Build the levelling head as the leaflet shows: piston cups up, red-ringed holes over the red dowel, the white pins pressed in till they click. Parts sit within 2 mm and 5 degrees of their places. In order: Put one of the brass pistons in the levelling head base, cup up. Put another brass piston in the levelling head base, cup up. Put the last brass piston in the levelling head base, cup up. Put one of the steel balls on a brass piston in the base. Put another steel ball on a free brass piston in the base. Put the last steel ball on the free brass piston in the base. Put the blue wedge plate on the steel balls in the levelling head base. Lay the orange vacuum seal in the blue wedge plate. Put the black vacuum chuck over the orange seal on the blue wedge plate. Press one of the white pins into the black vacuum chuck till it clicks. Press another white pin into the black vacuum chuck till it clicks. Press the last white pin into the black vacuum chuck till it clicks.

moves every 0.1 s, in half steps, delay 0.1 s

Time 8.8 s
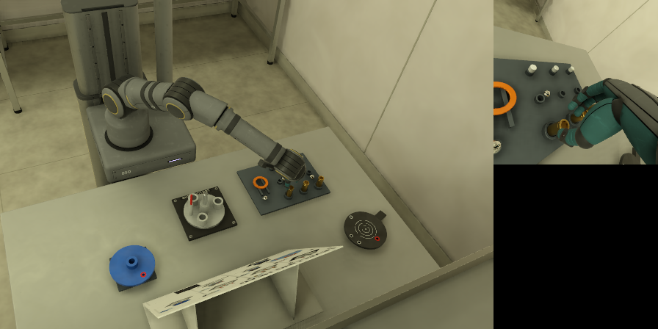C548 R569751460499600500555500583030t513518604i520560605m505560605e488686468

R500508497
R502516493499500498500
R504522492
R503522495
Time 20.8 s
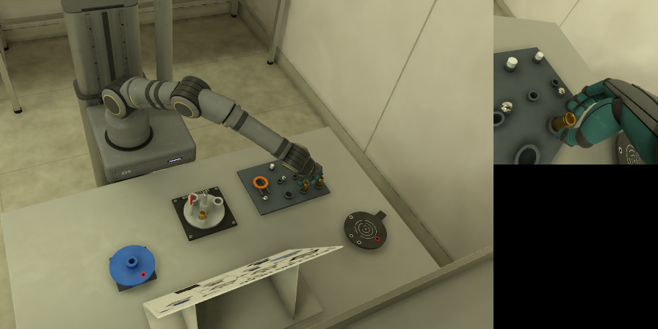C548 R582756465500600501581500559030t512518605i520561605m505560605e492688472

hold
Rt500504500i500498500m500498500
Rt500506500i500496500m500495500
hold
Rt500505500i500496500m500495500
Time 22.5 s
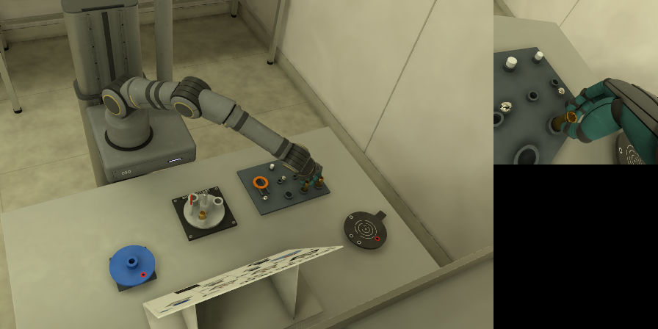C548 R582755465499600501581500559012t513527604i520553605m506551605e492687472

R449454487500496500500e463446501
R419458478500494500500t500506499e443430499
R396468475500490500500t500507498
R379478473500488500500i499497499
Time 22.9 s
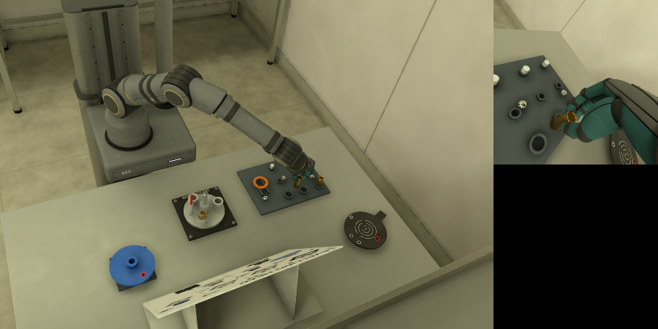C548 R573748463500600500579500561012t513527604i521553605m506551605e487679472

R373484475500484500500m500496499
R371488475501482502500
R372490473501482502500
R371488472501482502500
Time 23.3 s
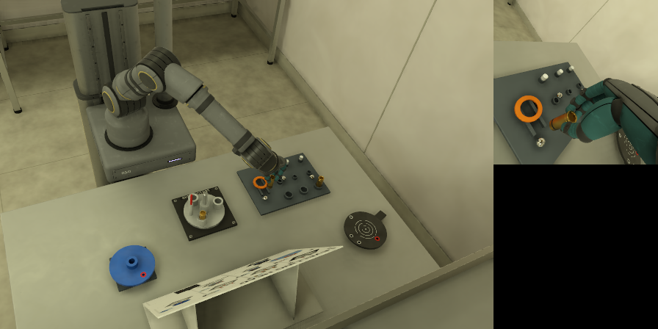C548 R548746457500600500572500569011t513528604i520553605m506551605e469666471

R371486469501480502500
R371486469500480503500
R372486471500482503500
R373488468501482502500
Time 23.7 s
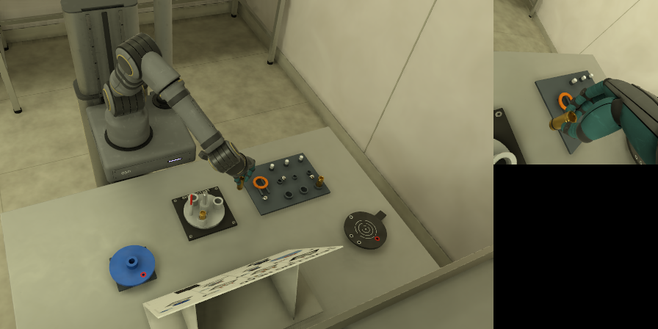C548 R528744453500600500565500576011t513528604i520553605m506551605e461661474

R378490464501484502500
R386496465501486502500
R398502471501490502500
R423510479501492502500
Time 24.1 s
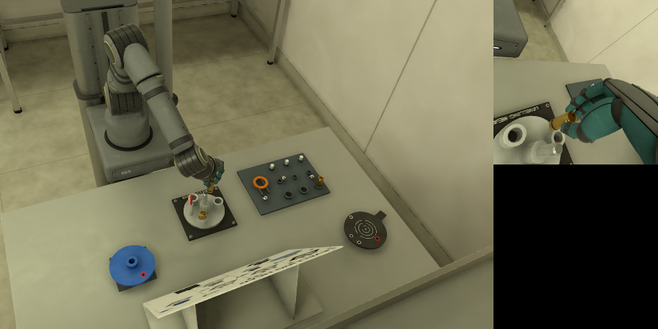C548 R507742447500600500558500582011t513528604i520553605m506551605e453657477

R447518488
R469524494
R483524498
R492516499
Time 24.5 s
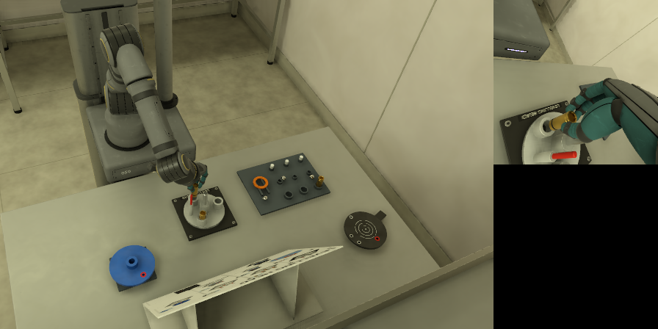C548 R497746445500600500555500583011t513528604i520553605m506551605e451657477

hold
R499500498
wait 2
R499498498501500494500
R497498500503500490500
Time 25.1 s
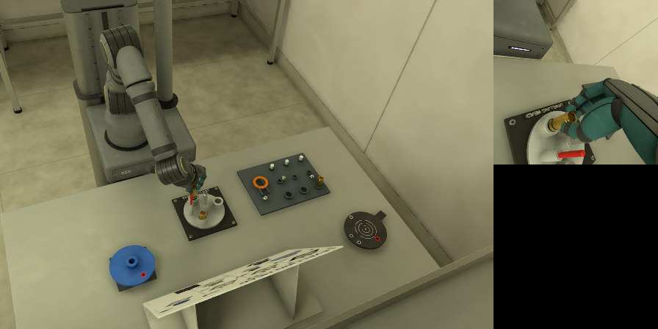C548 R497747445500600500555500583011t513528604i520553605m506551605e451657476

R497502500501500492500
R497506500
R497508500
R498512501
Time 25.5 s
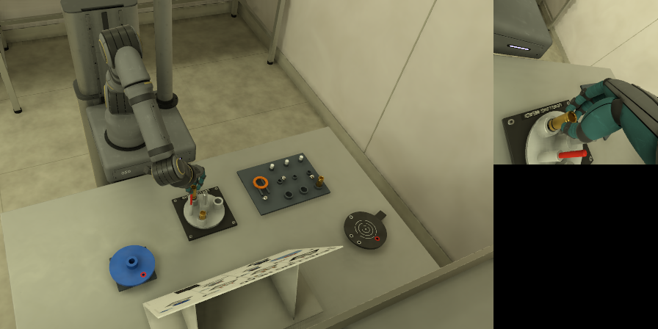C548 R497748445504600501555497583011t513528604i520553605m506551605e450657476

R500516500
R500520500
R499522498
R499520498
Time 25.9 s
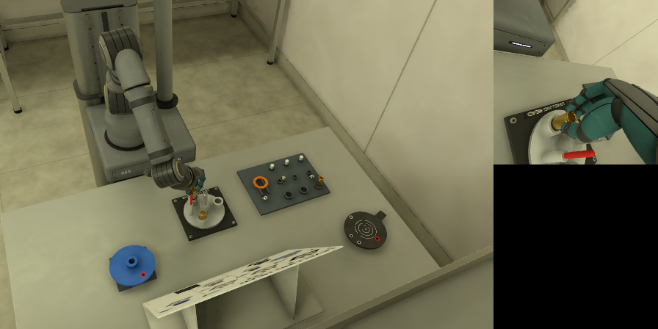C548 R497751445504600501555497583011t513528604i520553605m506551605e450658474

R500516500
R500510500
hold
hold
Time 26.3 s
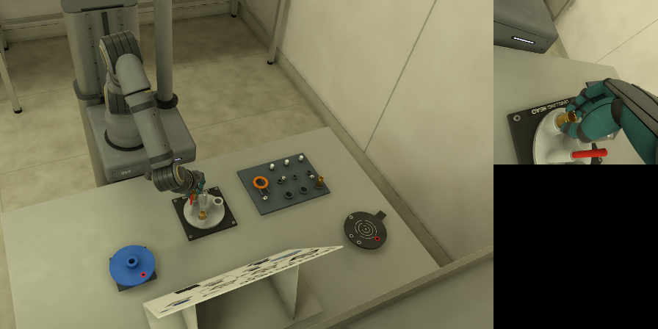C548 R497754445504600501555497583011t513528604i520553605m506551605e451659473

hold
Rt501505499i500498500m499497499
Rt500502500i500499500m500499500
Rt500499500i500501500m500501500
Rt500499500i500501500
